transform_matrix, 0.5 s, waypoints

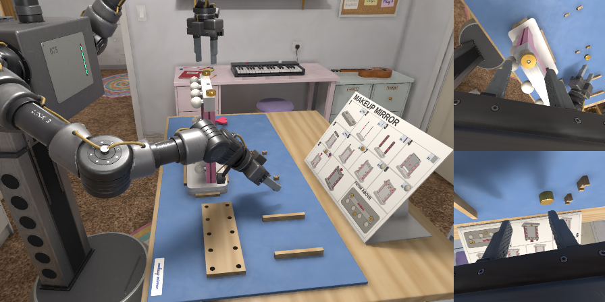R 736 -125 870, 66 30 -69, -43 90 -1, 56. L 513 117 1170, 0 -1 -100, 87 -49 1, 50. Base. Camera 672 -888 1386, -8 87 -48, 100 9 0
right matrix: -0.617 -0.432 0.658 0.736 -0.307 0.902 0.305 -0.125 -0.725 -0.014 -0.689 0.870; gripper: 0.056
left matrix: 0.488 0.873 0.004 0.513 0.873 -0.488 -0.005 0.117 -0.002 0.006 -1.000 1.170; gripper: 0.050
base: 0.000 0.000 0.000

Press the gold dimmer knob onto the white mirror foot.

right matrix: -0.720 -0.453 0.525 0.761 -0.364 0.892 0.270 -0.077 -0.590 0.003 -0.807 0.860
left matrix: 0.487 0.873 0.002 0.513 0.873 -0.487 -0.006 0.118 -0.005 0.005 -1.000 1.170
